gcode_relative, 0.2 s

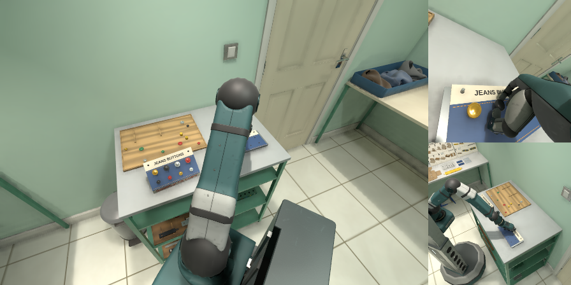R 217 -577 24, 7 1 -100, 14 -99 0, 11, tips 17 28 106, 18 64 107, 6 43 69. Base. Head -60 46. Camera -20 103 748, 35 -60 -72, -87 -50 0

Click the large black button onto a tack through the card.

G91 G1 X0.3 Y0.2 Z-1.8 A0.0 B0.0 C0.0 S9.3
